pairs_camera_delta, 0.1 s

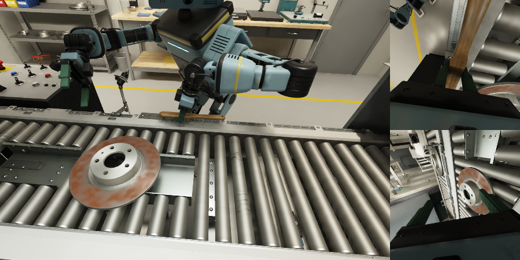R -383 -112 578, 15 94 -32, -11 34 94, 110. L -57 -55 739, -30 68 66, -8 68 -73, 30. Camera 1402, 3 -74 -68

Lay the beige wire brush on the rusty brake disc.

L: position x=+0 y=+0 z=+0 rotation rx=-0.1 ry=+0.1 rz=+0.0 grip=-5
